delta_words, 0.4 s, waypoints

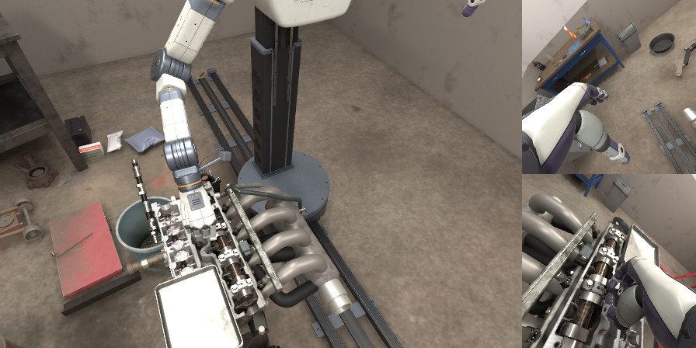R -142 738 474, 0 100 0, 36 0 -93, 0, tips 15 37 106, 19 57 107, 7 43 65, -9 40 58, -21 41 53. L 363 216 507, 0 100 0, -44 0 90, 96, tips 15 12 123, 21 -106 124, 4 -106 125, -13 -107 122, -28 -104 102. Base. Camera 1474, -1 74 68, 100 1 0

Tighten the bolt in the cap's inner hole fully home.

R right 2 down 2 open 1t500497500i500503500m500500501r500499501l500500500 L right 1 B500500500
